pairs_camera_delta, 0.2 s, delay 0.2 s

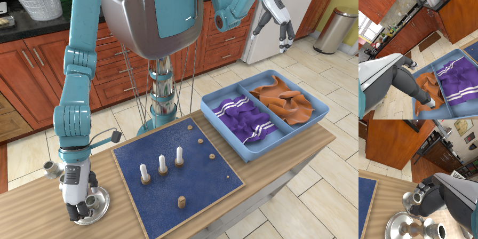R -229 209 515, -3 65 76, -7 76 -65, 38, tips 15 20 124, 24 73 125, 6 73 125. L 311 -271 693, -2 66 75, -69 -55 46, 96, tips 15 12 123, 21 -106 124, 4 -106 125. Base. Camera 713, 2 -66 -75

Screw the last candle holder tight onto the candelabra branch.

R: position x=+0 y=-1 z=-1 rotation rx=+1.0 ry=-31.6 rz=-37.6 grip=-18 thumb thumb_x=+0 thumb_y=+11 thumb_z=+1 index index_x=+0 index_y=-11 index_z=+0 middle middle_x=+0 middle_y=-10 middle_z=+1 | L: position x=+0 y=+0 z=+0 rotation rx=+0.0 ry=+0.0 rz=-0.1 | base forward=+0 left=+0 turn_left=+0.0
